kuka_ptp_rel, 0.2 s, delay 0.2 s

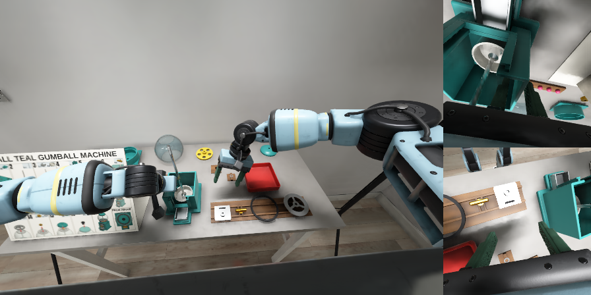R joints 105 25 -111 91 -65 61 -122, 441 -53 108, -19 31 -93, 6 95 30, 75. L joints 85 45 -95 123 42 -78 84, 448 172 87, 50 -1 -87, 1 100 0, 28. Torso joints 504. Base. Camera 115 -7 576, 74 -6 -67, -8 -100 0

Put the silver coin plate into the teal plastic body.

R: PTP_REL {A1 -0.73, A2 -0.65, A3 -0.34, A4 -0.67, A5 0.10, A6 0.15, A7 0.02}
L: PTP_REL {A1 1.05, A2 0.25, A3 -0.35, A4 1.38, A5 1.15, A6 -0.77, A7 0.70}
L: GRIP(31.8)
SET_torso({t1 2.0})
